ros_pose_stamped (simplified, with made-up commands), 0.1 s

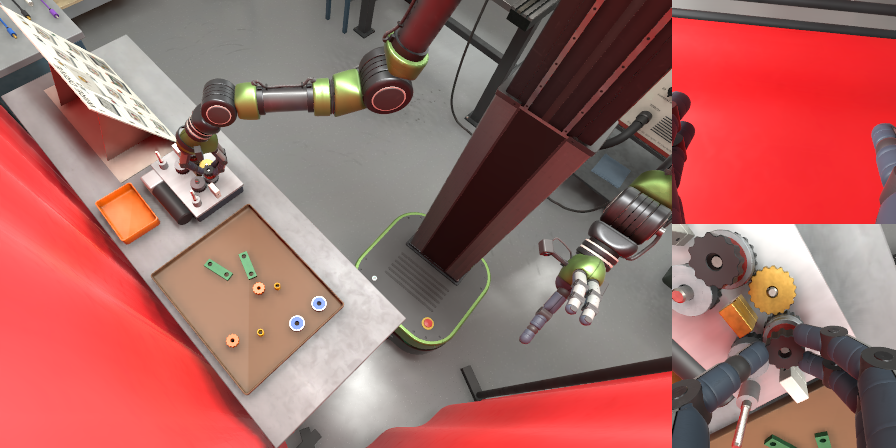R 462 -562 942, 0 0 -100, -83 55 0, 18, tips 0 -19 145, 12 15 146, -12 17 147. L 359 214 1216, 100 0 7, 7 0 -100, 126, tips 0 75 145, 12 -74 147, -12 -74 147. Base. Camera 721 22 1857, -36 -24 -90, -67 74 7
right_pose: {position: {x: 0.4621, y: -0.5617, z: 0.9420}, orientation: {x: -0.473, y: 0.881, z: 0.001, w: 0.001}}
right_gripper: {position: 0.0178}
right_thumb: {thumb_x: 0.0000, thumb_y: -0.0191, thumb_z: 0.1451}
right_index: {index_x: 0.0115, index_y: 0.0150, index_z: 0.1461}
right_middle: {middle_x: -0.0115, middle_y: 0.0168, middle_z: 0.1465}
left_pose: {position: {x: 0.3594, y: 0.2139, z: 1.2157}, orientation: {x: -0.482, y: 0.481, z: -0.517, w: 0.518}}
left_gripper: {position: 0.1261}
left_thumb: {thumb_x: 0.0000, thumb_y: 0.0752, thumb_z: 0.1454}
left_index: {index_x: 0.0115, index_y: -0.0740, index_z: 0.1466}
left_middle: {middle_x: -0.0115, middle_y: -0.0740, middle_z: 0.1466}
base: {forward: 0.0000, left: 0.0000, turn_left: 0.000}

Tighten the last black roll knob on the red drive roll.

right_pose: {position: {x: 0.4624, y: -0.5614, z: 0.9431}, orientation: {x: -0.479, y: 0.878, z: -0.001, w: -0.001}}
right_gripper: {position: 0.0029}
right_thumb: {thumb_x: 0.0000, thumb_y: -0.0084, thumb_z: 0.1415}
right_index: {index_x: 0.0115, index_y: 0.0076, index_z: 0.1437}
right_middle: {middle_x: -0.0115, middle_y: 0.0079, middle_z: 0.1435}
left_pose: {position: {x: 0.3594, y: 0.2141, z: 1.2156}, orientation: {x: -0.482, y: 0.481, z: -0.518, w: 0.518}}
left_index: {index_x: 0.0115, index_y: -0.0741, index_z: 0.1465}
left_middle: {middle_x: -0.0115, middle_y: -0.0741, middle_z: 0.1465}
base: {forward: 0.0001, left: 0.0001, turn_left: 0.000}
